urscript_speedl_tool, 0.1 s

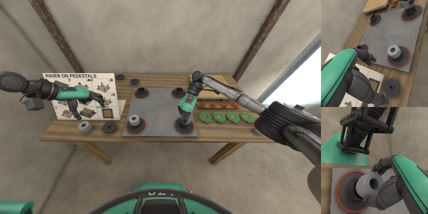R 148 493 360, 0 100 0, -54 1 -84, 50, tips 15 13 125, 24 78 125, 6 77 125, -10 42 56, -22 41 51. L -298 354 293, 0 100 0, -70 0 -71, 84, tips 15 2 124, 23 -96 126, 6 -96 125, -10 -40 66, -21 -39 59. Base. Head 0 45. Camera 586, 0 75 66, 100 0 0

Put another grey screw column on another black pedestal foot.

speedl(in_tool([0.002, 0.003, 0.021, 0.00, 0.00, 0.00]), a=5) # right
rq_move(162) # right
set_thumb([0.000, 0.000, 0.000]) # right
set_index([0.000, 0.000, 0.000]) # right
set_middle([0.000, 0.000, 0.000]) # right
set_ring([0.000, 0.000, 0.000]) # right
set_little([0.000, 0.000, 0.000]) # right
speedl(in_tool([0.000, 0.000, 0.000, 0.00, 0.00, 0.00]), a=5) # left
rq_move(32) # left
set_thumb([0.000, 0.000, 0.000]) # left
set_index([0.000, 0.000, 0.000]) # left
set_middle([0.000, 0.000, 0.000]) # left
set_ring([0.000, 0.000, 0.000]) # left
set_little([0.000, 0.000, 0.000]) # left
set_base([0.000, 0.000, 0.00])
set_head([0.00, 0.00])
